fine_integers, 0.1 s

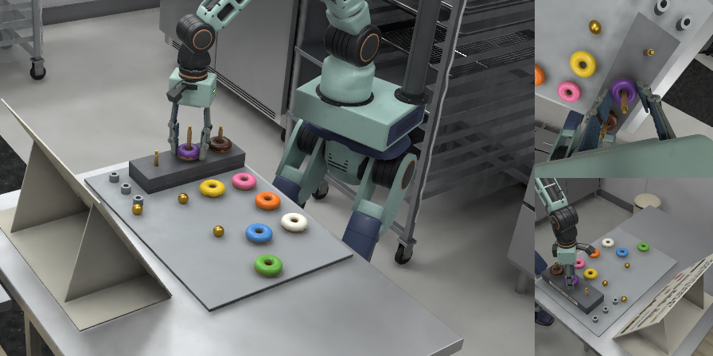R 469 -149 74, 0 0 -100, 43 -90 0, 53. Base. Camera 1871 941 1098, -72 -45 -52, -57 81 9
46931,-14884,7393,30632,6857,17,5280,0,0,0

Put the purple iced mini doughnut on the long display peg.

46815,-14944,7293,30627,6855,26,7188,-5,0,0
